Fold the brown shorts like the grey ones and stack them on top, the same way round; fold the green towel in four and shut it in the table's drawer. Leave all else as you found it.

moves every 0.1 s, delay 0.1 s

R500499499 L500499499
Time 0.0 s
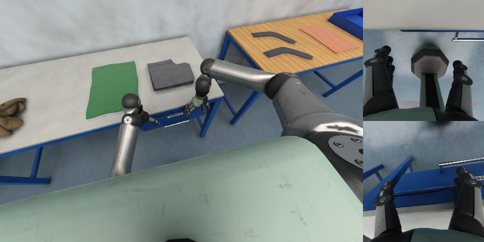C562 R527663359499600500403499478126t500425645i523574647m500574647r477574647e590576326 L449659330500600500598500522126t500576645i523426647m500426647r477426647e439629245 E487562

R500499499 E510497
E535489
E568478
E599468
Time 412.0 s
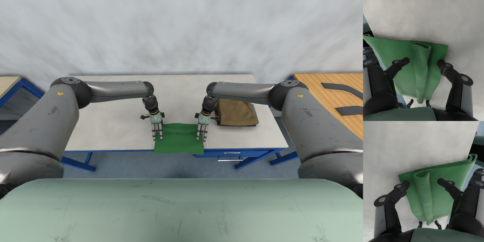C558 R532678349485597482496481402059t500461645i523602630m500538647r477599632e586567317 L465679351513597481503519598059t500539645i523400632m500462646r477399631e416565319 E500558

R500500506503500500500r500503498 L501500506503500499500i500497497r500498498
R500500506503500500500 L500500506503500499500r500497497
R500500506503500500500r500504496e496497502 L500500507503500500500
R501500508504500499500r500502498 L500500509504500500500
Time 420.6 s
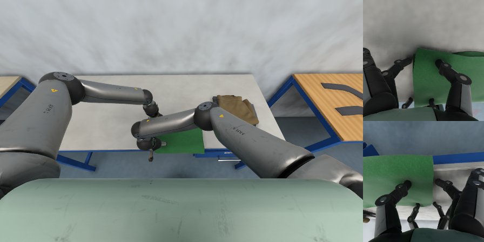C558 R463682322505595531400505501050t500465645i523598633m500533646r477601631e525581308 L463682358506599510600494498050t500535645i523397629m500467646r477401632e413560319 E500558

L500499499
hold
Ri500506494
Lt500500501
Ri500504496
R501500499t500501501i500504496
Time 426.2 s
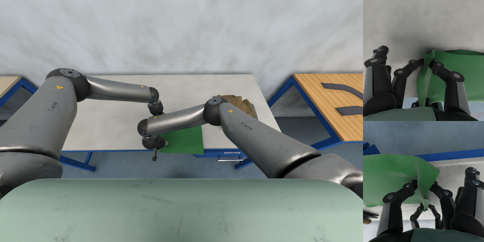C558 R468677321501595531400501501003t500481644i523587641m500502645r477587642e534579313 L468678358501599511600500499004t500518644i523422645m500496646r477420644e418558321 E500558

R506488499i500494503 L505488500
R506489499 L506488499501500500500
R506490499i500497501e502489505 L507489498
R506491499i500497501e500487505 L506491499
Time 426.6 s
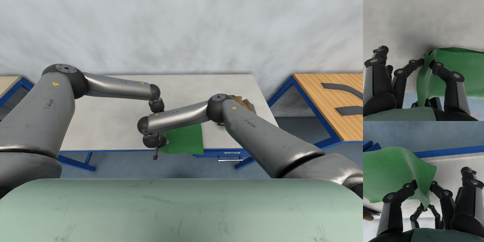C558 R470673321501595531400501501003t500482644i523580644m500502645r477587641e535576315 L470673358501599512600500499004t500518644i523422645m500496646r477423645e418555321 E500558

R505492499500500499500e500488505 L505493499
R504495499e500492503 L504495499
R502497499 L503497499500500499500
hold
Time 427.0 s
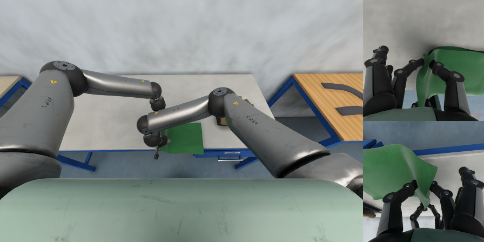C558 R472670321502595531400502501003t500482644i523578645m500502645r477587641e535573316 L472670358501599512600499499004t500518644i523422645m500496646r477423645e419554321 E500558

hold
hold
R503496499 L503496499501500500500
R506493499e502490504 L506493499
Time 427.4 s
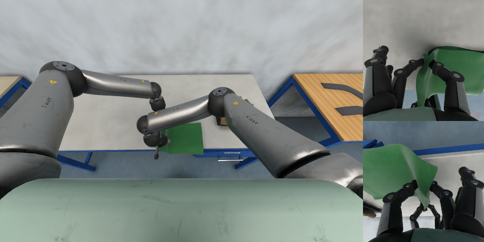C558 R472670321502595531400502501003t500482644i523578645m500502645r477587641e535573316 L472670358502599512600499499004t500518644i523422645m500496646r477423645e419554321 E500558

R508492499501500500500e501486505 L508491499
R509491499e502486505 L509491499501500500500
R510491499501500499500e504487505 L510491499501500499500
R511491499e504486505 L511491499
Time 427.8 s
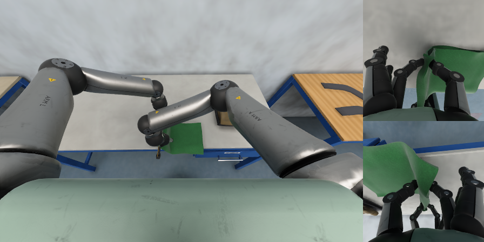C558 R476666321503595532400502501003t500482644i523578645m500502645r477587641e536566318 L476666358502599513600498499004t500518644i523422645m500496646r477423645e419552322 E500558

R512491499e504484505 L512491499501500499500
R513492499501500499500e503482505 L514491499
R515492499e504480505 L515492499501500499500
R516493498e506484504 L516493498502500499500
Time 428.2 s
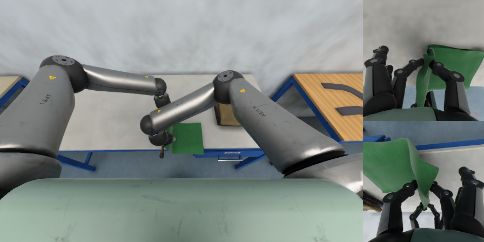C558 R481663321503594533400503501003t500482644i523578645m500502645r477587641e537558320 L481663358504599515600496499004t500518644i523422645m500496646r477423645e422551323 E500558

R517493499501500499500e509489504 L518493498
R518494499e508489503 L519494499501500499500
R519495499e507483503 L519495499502500499500
R519497499501500499500 L519497498
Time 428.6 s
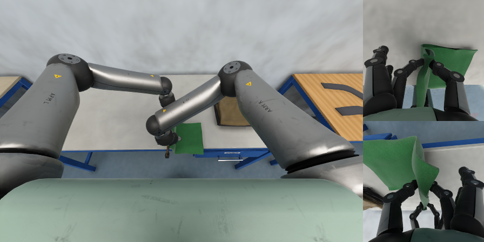C558 R488661321504594534400504501003t500482644i523578645m500502645r477587641e540554322 L488661358505598517600495499004t500518644i523422645m500496646r477423645e425550323 E500558

R519499499 L519499498502500500500
R520501498 L519501499502500499500
R520501499501500499500 L519501499502500499500
R519502499 L519501498502500499500
